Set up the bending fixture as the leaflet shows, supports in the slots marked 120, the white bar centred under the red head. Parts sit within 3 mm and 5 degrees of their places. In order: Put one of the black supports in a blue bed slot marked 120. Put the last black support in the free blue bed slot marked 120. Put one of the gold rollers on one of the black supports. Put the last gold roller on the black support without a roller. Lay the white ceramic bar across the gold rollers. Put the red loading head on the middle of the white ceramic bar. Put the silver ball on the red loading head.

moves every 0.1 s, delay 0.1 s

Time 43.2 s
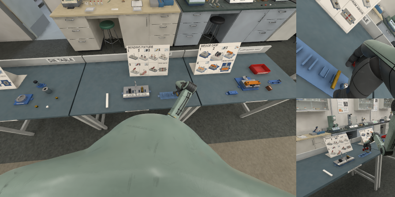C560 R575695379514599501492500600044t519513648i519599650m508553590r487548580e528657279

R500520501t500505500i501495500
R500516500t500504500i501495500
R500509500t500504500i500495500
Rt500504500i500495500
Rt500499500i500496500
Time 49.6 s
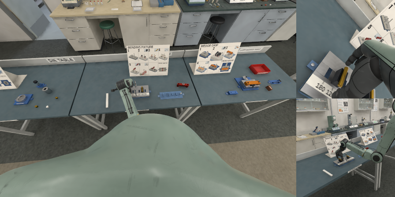C560 R461694385513599502491499600069t520497650i520618650m508552585r487549575e493659278

Rt500493498r500500504
hold
hold
R499489499500498500500t500506501i500498501
R497479499500496500500t500509501i500495502
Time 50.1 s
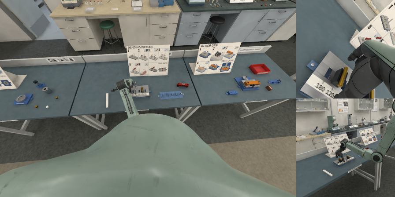C560 R461692385513599502490499599081t520489648i520625648m508552590r487549580e493659278

R490482498501490500500t500511501i500492502
R482491495500485501500t500511500i500491501
R478497494499483502500t500511500i500490500
R477499495500482502500t500511500i500490500
R478501494500481502500t500509496i500490499
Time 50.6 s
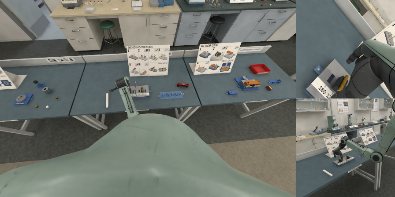C560 R451687383511599506463498593055t520507649i520609650m508552590r487549580e492659279

R478502494499481502500t500510489i500490496
R478502495499482502500t501510484i500490490
R477503495500482502500i501491486
R477503494499481502500t501506490i502491485
R478503494499481502500t501507495i502491490
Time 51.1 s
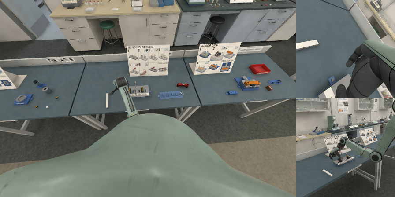C560 R440689380506600508435498576033t521521633i521593637m508552590r487549580e491658281

R478504494499482502500t501508497i502491496
R478505495498482502500t500502499i500497499
R478505495498482502500i500496500
R478505495499482502500i500498500
R478505495499482502500t500502500
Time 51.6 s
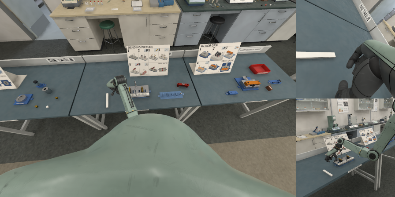C560 R427691377501600507413498549022t522526629i523583631m508552590r487549580e488655287

R479505495498482502500t500501500
R479506495498481501500t501503499i501497499m500500499r500500498
R479507495499481501500t500502500i500499500m499500500r500499500
R478507495498482501500t500501500i500499500
R479508495498482501500t500501500i500501500m500500501r500500501
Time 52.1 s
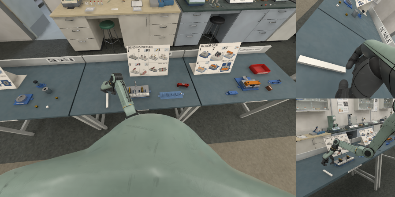C560 R414695374497600504401497514018t522529628i523581630m508552589r487548579e482648297

R480510495498482501500i500501500
R482511496498483501500t500501500
R487510498499486501500
R492509498500490500500
R497506499500495500500
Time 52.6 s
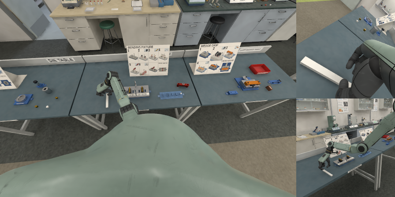C560 R405700372496600500402496483018t522530628i523582630m508552590r487548580e475639306

hold
hold
hold
R502509496500501500500
R504518492499502500500
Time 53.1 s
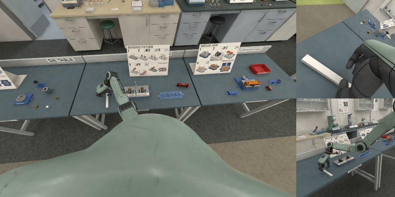C560 R404702372496600500402496480018t522530628i523582630m508552590r487548580e475639306

R503520493
R502517497
R501509500
hold
R500500500
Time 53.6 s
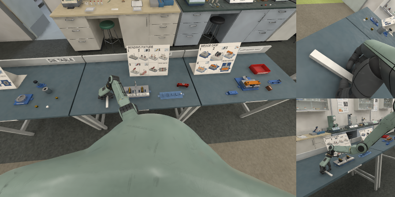C560 R406710370496600499402496482017t522531628i523582630m508552590r487548580e476640305

hold
Rt500501500i500498500
R500501500t500505500i500495500
hold
R500501500i501495500
Ri501495500
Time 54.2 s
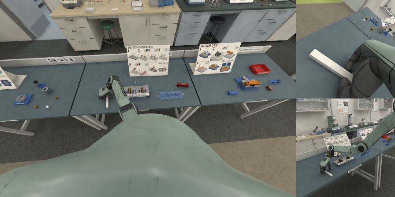C560 R406710370496600499402496482010t522535628i524576630m508552590r487548580e476640305

Rt500501500i501495500
Rt500502500i500495500
Rt500498500i500495500
Rt500501500i500498499m500500499r500500499
Rt501506498i501495497m500500497r500500497
Rt501511496i501493495m500499496r500500496
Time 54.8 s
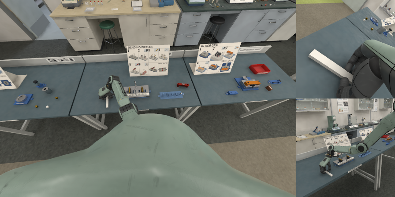C560 R406710370496600499402496482006t522537628i524571630m508552588r487548578e476640305

Rt501510496i502492495m500500496
Rt501511496i502490495m500500496r500500497
Rm500500496r500500497
Rm500500496r500500497
R500500500m500500496r500501497
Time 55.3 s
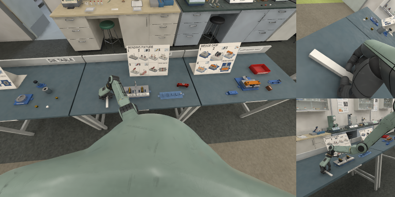C560 R406710370496600499402496482005t522537628i524571630m508552582r487549574e476640305

R500497500m500500496r500501497
R500493500
R500488500m500501497r500501497
R500485500
R500484500
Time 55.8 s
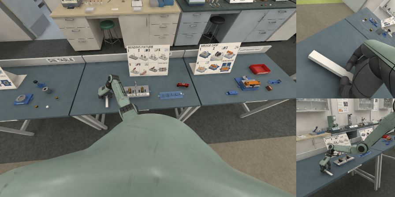C560 R406706370496600499402496482006t522537628i524571630m508553577r487550569e476641305

R500485500m500501499r500501498
R500491500
hold
R500499500
hold
hold
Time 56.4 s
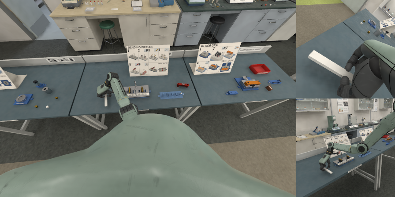C560 R406702370496600499402496482006t522537628i524571630m508554576r486551567e476641304

hold
R506493501500504500500
R512487503500509500500
R520484504499514500500
R526482505499517500500
R529483507499518500500
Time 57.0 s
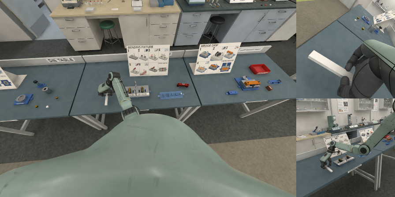C560 R412696371496600499400496499006t522537628i524571630m508554576r486551567e482647298

R529484507498518500500
R531485507498518500500
R531485507499518500500
R531486507499518500500
R531487508499517500500
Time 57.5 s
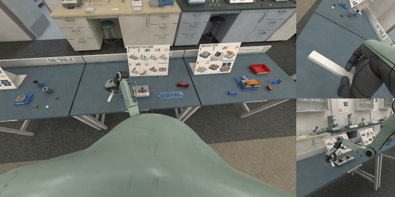C560 R429687375494600499406495534006t522537628i524571630m508554576r486551567e491653291

R532488508499517500500
R532488507499518500500
R532488507499518500500
R532489507499518500500
R532491507499518500500
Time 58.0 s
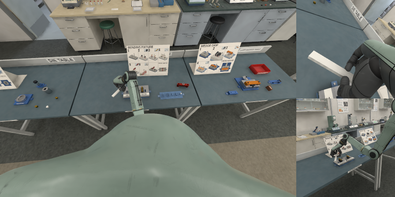C560 R449680379492600499426495567006t522537628i524571630m508554576r486551567e497657286

R533492508499518500500
R533492508499518500500
R533493508499518500500
R534495507499518500500
R534498507500518500500
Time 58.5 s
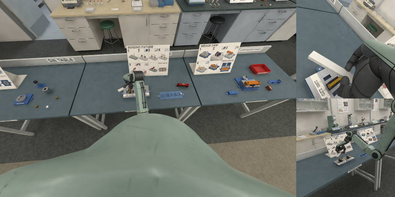C560 R468676384491600500454496589006t522537628i524571630m508554576r486551567e501658282

R533502508500518500500
R531507508500518500500
R525515506500518500500
R517522504500516500500
R507524502500512500500
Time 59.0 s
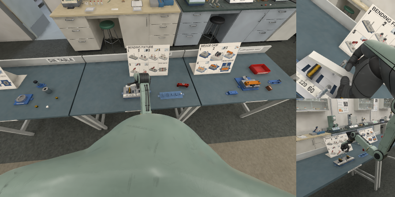C560 R482681387490599503484496599006t522537628i524571630m508554576r486551567e503660277

R499524500500507500500
R496523499
R496519499
R497511500
hold
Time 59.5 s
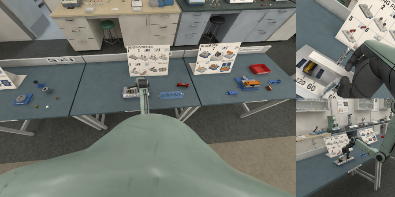C560 R482693387490599504493496600006t522537628i524571630m508554576r486551567e503661273

hold
hold
R499501499500500501500
R497503499500500502500
R498505500
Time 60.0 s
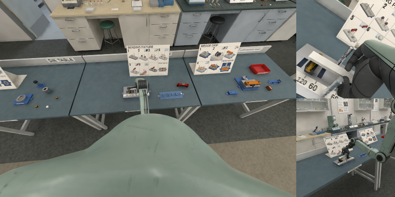C560 R481693387489599504493495600006t522537628i524571630m508554576r486551567e503661273

R500506500
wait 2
Rt501508497i501492497
R500499500t500503499i500497499
Rt500499500i500501500
hold
Rt500499500
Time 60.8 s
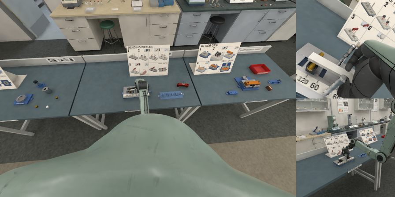C560 R481695387489599504493495600008t522536628i524573631m508554576r486551567e503662273

R500498500t500499500i500501500
R500491500t500496500i500503499
R502482500t500492500i499509499m500499504r500499504
R505472501t501493501i499509500m500500507r500497507
R508467501t500497500m500500507r500498509
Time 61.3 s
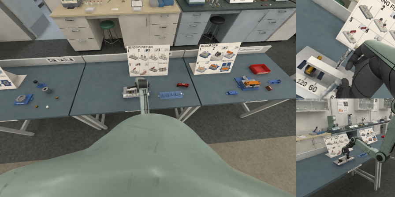C560 R483685388488599504493495600020t522528629i523582630m508553581r487549572e503661275

R507471500t500501500m500500507r500499507
R505478500m500499506r500500505
R503489500m500499505r500500503
R501497500
hold
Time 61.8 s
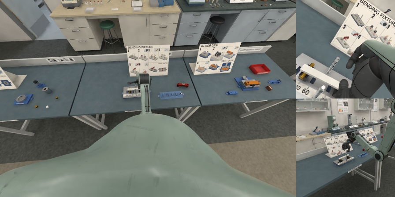C560 R485677387489599504493495600019t522530629i523583630m508552589r487549579e504660278

Rm500500501
hold
Rt501497504i499505506m500500505
Rt501486515i500518517m499502524
Rt502471519i501532518m498526548
Rt500468514i504534510m500564552
Rt499473505i506518503m501561533
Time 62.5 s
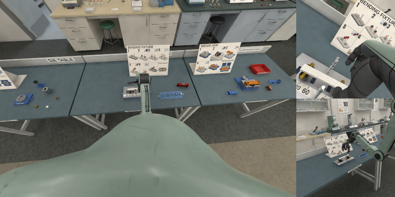C560 R485677387489599504493495600091t523498649i525621650m506595647r487549579e504660278

Rt496486500i507505500m502545510
Rt497493499i505502500m501520500
Ri502503499
R502500501t499502500i501498500m500498499
R514500503500500499500t499506501i500494500m500492500
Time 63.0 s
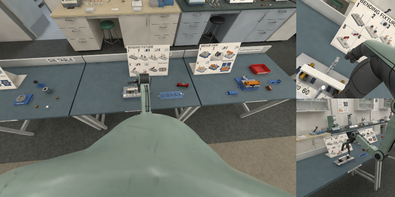C560 R485677388489599504493495600115t520488648i530621650m508624650r487549579e504660278

R528501505500501498500t500509501i500493499m500489500
R540502507500501497500t500510501i500493499m500489500
R547502508499501497500t500510500i500492499m500489500
R549503508499502497500t500511500i500491500m500490500
R549503508500502496500t500511500i500490500m500490500
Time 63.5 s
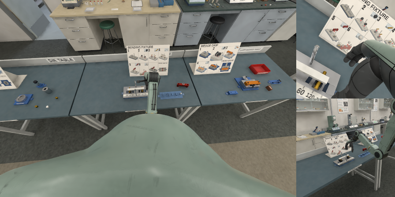C560 R507679391493600503495497600084t520504649i530608650m508607650r487549579e510658282

R549502509500502495500t500511500i500490500m500489500
R549503508500502495500t500511500i500489500m500489500
R548504508500502496500t500510500i500489500m500489500
R548504508500502496500t500509500i500490500m500495500
R549503509500502496500t500507500i500495500m500495500
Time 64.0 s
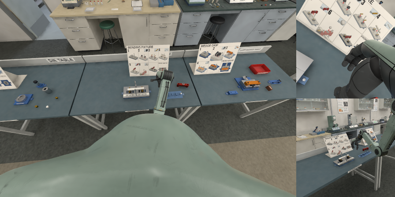C560 R535681396501600502498498600052t520520649i530591650m508591650r487549579e518655288

R549503509500502496500t500502500i500497500
R548504508499502495500t500499500i500499500m500499500
R548505508499502495500t500504499i500496499m500498499r500500499
R549505508500502496500t500501500i500499500m500499500r500500501
R549505508500502496500t500502500i500499500r500500501
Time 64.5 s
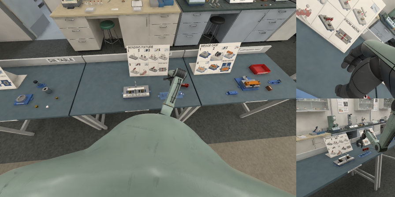C560 R566683401508600501501499600044t520524649i530587650m508588650r487549579e529650295

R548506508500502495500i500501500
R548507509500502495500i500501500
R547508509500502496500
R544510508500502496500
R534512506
